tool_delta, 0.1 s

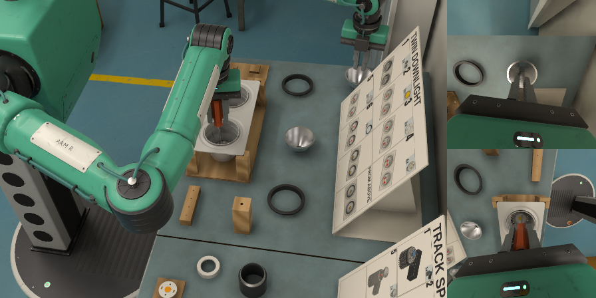R -71 916 929, -1 100 -2, -100 -1 0, 25. L 300 987 1173, 0 100 0, 93 0 -36, 9. Base. Camera 1868, -5 74 67, 100 6 0

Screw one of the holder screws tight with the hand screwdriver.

R500499500501500457475 L500500501500500500501 B500500500
